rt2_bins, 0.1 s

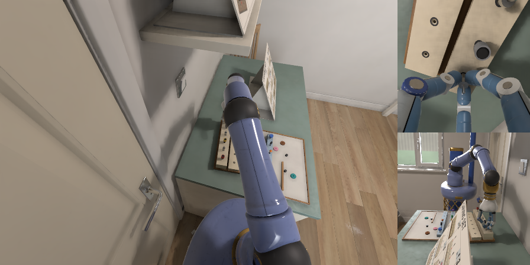R 648 193 79, 2 1 -100, 3 100 1, 8, tips 0 -11 146, 10 5 146, -11 7 146. Base. Camera 11 172 781, 57 17 -80, 28 -96 0

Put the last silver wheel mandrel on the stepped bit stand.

0 128 128 128 128 128 128 240 128 125 129 131 130 129 125 130 129 128 128 128
